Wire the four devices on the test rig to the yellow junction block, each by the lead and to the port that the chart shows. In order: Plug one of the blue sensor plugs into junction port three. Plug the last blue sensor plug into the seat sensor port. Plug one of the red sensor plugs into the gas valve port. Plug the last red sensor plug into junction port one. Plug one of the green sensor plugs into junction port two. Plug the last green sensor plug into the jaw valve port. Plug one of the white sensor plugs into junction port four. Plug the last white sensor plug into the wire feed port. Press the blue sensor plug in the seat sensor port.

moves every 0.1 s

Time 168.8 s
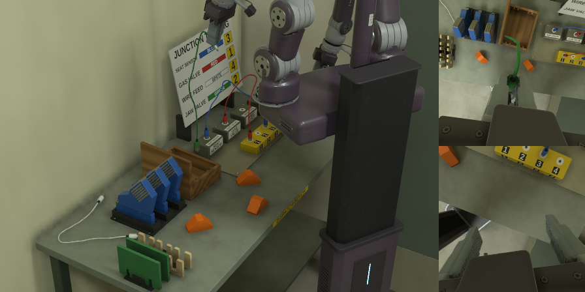C531 R589772808471596500499500600094e613651788 L499703736479597514554500584015e553618681

L506498502 B502461522
L507498503499500501500 B503451527
B504444531
B505440534
B505438536
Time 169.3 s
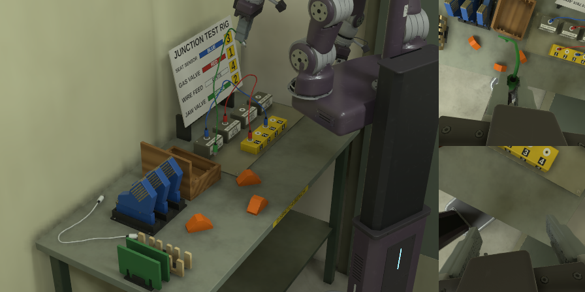C531 R601773822471596497490500599094e626651805 L519702742477597511545501589015e577618692

B505439536
B504442533
L499499499 B504449529
B503457524
B502468518
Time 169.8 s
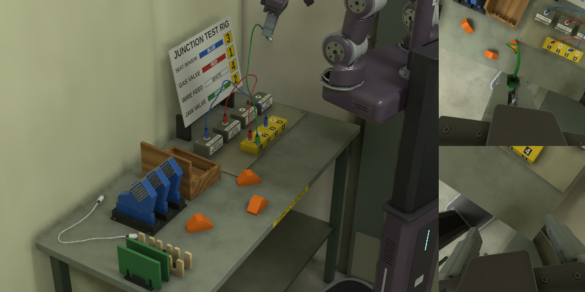C531 R612773840471595493477501597094e637651824 L541702751476597508534501594015e603618706

B501480512
hold
hold
hold
hold
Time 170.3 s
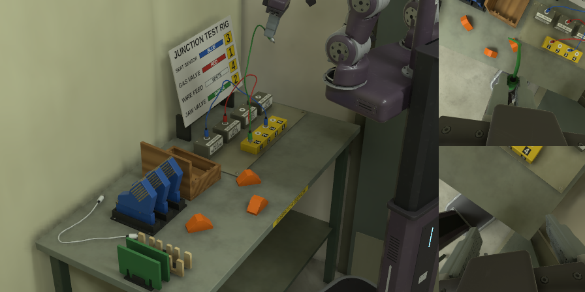C531 R611773840472596493476500597094e639651827 L541702750476597508532501595015e607618709

R503500501500500501500
hold
hold
hold
hold
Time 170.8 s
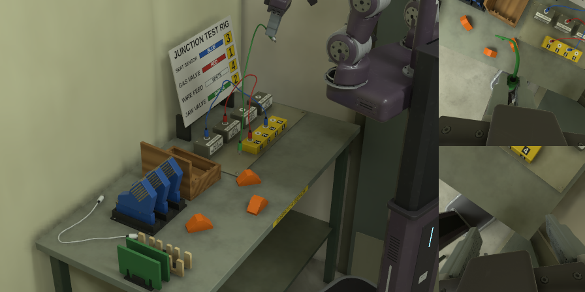C531 R612773841471595493476500597094e640652827 L542702751476597507533501595015e607618709

hold
hold
hold
hold
hold
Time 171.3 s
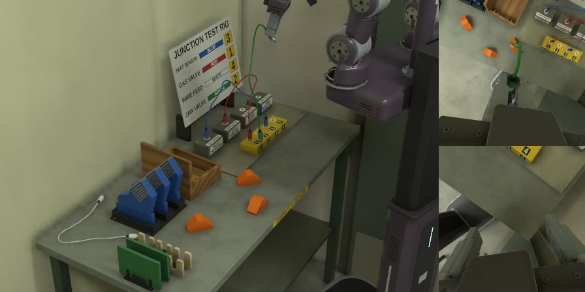C531 R612773841471595493476500597094e639652827 L542702751476597507533501595015e607618709

hold
hold
hold
hold
hold
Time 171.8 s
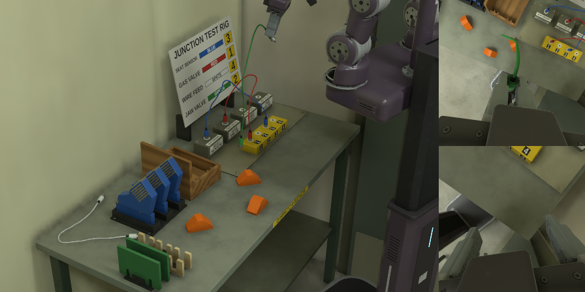C531 R612773841471595493476500597094e639652827 L542702751476597508533501595015e607618709

hold
R500505497500499500500 L507502506500502499500
R500510494500498501500 L513504512500504498500
R501512492500498501500 L518505518500505498500
R501512493500498500500 L521505521500506497500
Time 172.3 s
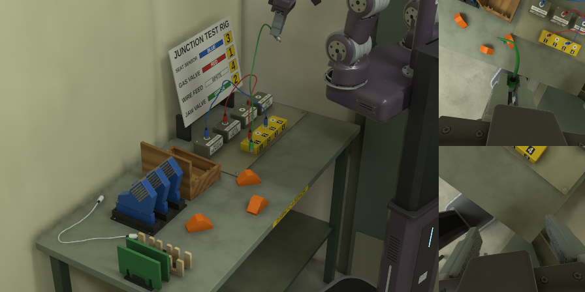C531 R612777838471595492474500596094e639655827 L548704757478597508538501593015e605618708

R501513493500497500500 L525506525500507497500
R502514493500496500500 L527507528500508497500
R502515492500495500500 L529509532500509498500
R501516492500495500500e501517495 L531511536501509499500e492498507
R501517491500495501500e503519492 L533514539502510501500e486498521
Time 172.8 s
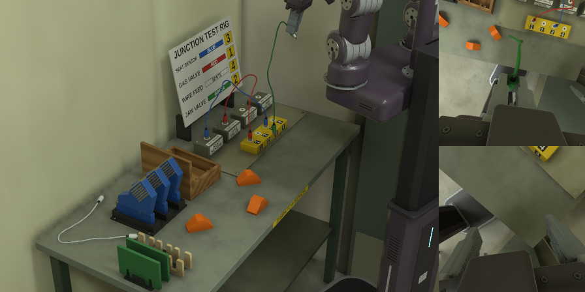C531 R612786835471595489466501594094e638663827 L562709774481598510551501586015e598618712

R501518490500496502500e504520492 L533518540503510502500e492496515
R500519489500496503500e505522493 L531522541505510505500e492500533
R499519487499497504500e506523492 L528525540506510507500e497502538
R498518486498498506500 L524528538508510509500
R497519484497500507500 L521531534510509509500
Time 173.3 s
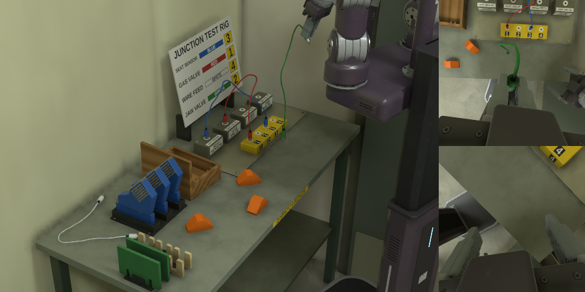C531 R611797828465592485460500592094e641675823 L577723795471593522565502576015e595619731

R496518484497501508500 L517531528511508509500
R496516484497501508500 L513531521510507508500
R496514486498502507500 L510530514508506506500
R496512488498502505500 L507528510507505505500
R497510490498501504500 L504525506505504503500
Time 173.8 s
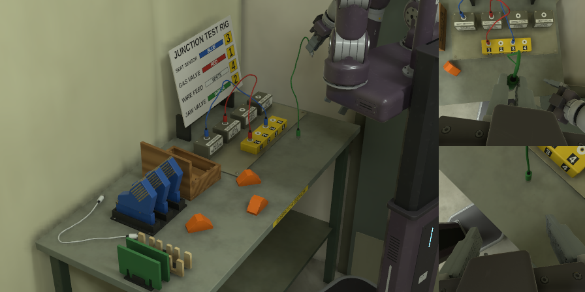C531 R609805821454587481462501593094e643686820 L582739805463585538572501569015e599630746

R498509492 L502521503504503502500
R498507495499500501500 L501517501
R498504497499500501500 L501513499502501501500
R500502498
L500501498
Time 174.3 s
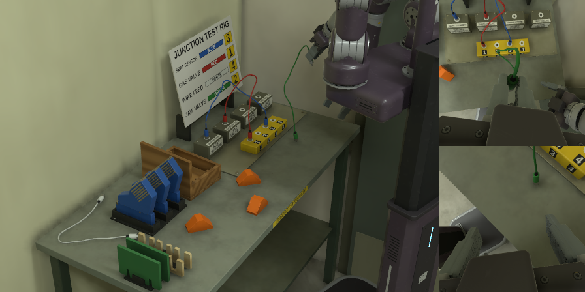C531 R608808820452586479462501593094e643691820 L583746806462583542574500568015e600637749

hold
hold
hold
hold
hold
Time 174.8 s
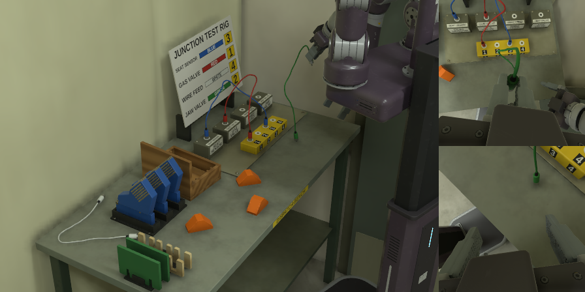C531 R608808820452586480462501593094e643691820 L583746806462583542574500567015e600637749

hold
hold
hold
R494507502502498498460
R488516508504495496460
